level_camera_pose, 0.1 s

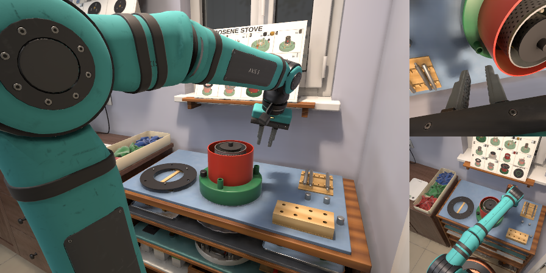R 188 250 710, -7 94 33, -95 -16 26, 24. Camera 449, -1 31 95, 100 3 0
R547562427493594533405484526024

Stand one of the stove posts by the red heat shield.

R562569423502589545405487530024
